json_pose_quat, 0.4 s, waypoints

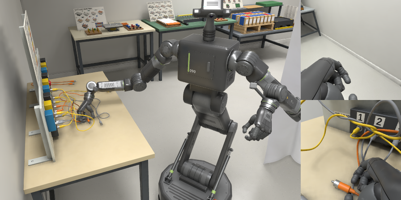R 427 -545 0, 16 53 -83, 96 -28 0, 12, tips 18 28 107, 18 66 108, 6 44 74, -10 40 66, -21 39 59. L 365 355 235, 29 -48 -82, -86 -50 -1, 11, tips 17 -28 107, 17 -66 108, 7 -43 74, -10 -41 66, -21 -40 59. Base. Camera 1275 562 880, -70 -52 -48, -59 81 -2
{"right": {"position": [0.427, -0.545, 0.000], "rotation": [0.172, -0.765, -0.575, -0.232], "gripper": 0.012, "thumb": [0.018, 0.028, 0.107], "index": [0.018, 0.066, 0.108], "middle": [0.006, 0.044, 0.074], "ring": [-0.010, 0.040, 0.066], "little": [-0.021, 0.039, 0.059]}, "left": {"position": [0.365, 0.355, 0.235], "rotation": [0.142, 0.828, -0.477, 0.259], "gripper": 0.011, "thumb": [0.017, -0.028, 0.107], "index": [0.017, -0.066, 0.108], "middle": [0.007, -0.043, 0.074], "ring": [-0.010, -0.041, 0.066], "little": [-0.021, -0.040, 0.059]}, "base": [0.000, 0.000, 0.000]}

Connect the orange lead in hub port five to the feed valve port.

{"right": {"position": [0.426, -0.545, -0.003], "rotation": [0.176, -0.765, -0.574, -0.232], "gripper": 0.004, "thumb": [0.018, 0.033, 0.106], "index": [0.018, 0.061, 0.108], "middle": [0.006, 0.043, 0.074], "ring": [-0.010, 0.040, 0.065]}, "left": {"position": [0.365, 0.354, 0.235], "gripper": 0.012, "thumb": [0.018, -0.027, 0.106], "ring": [-0.010, -0.040, 0.067]}}
